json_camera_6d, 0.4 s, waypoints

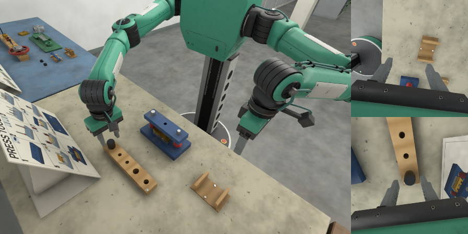R -238 78 696, -5 71 70, -69 48 -54, 46. L 200 70 545, -6 72 70, -69 48 -55, 72. Camera 631, 6 -71 -70
{"right": {"position": [-0.238, 0.078, 0.696], "rotation": [0.723, 0.509, -0.467, -0.689, 0.480, -0.543], "gripper": 0.046}, "left": {"position": [0.200, 0.070, 0.545], "rotation": [0.723, 0.510, -0.465, -0.688, 0.476, -0.547], "gripper": 0.072}}

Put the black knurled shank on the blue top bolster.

{"right": {"position": [-0.241, 0.092, 0.712], "rotation": [0.723, 0.512, -0.464, -0.688, 0.476, -0.548], "gripper": 0.040}, "left": {"position": [0.200, 0.070, 0.545], "rotation": [0.723, 0.510, -0.467, -0.689, 0.475, -0.547], "gripper": 0.072}}
